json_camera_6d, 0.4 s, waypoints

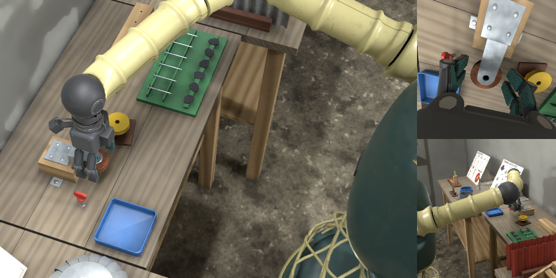R -256 45 1416, -5 56 83, 32 -78 54, 80. Camera 1277, 4 -56 -83
{"arm": {"position": [-0.256, 0.045, 1.416], "rotation": [-0.946, -0.290, 0.144, 0.320, -0.776, 0.543], "gripper": 0.080}}

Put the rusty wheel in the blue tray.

{"arm": {"position": [-0.255, 0.045, 1.416], "rotation": [-0.946, -0.290, 0.144, 0.320, -0.776, 0.544], "gripper": 0.046}}
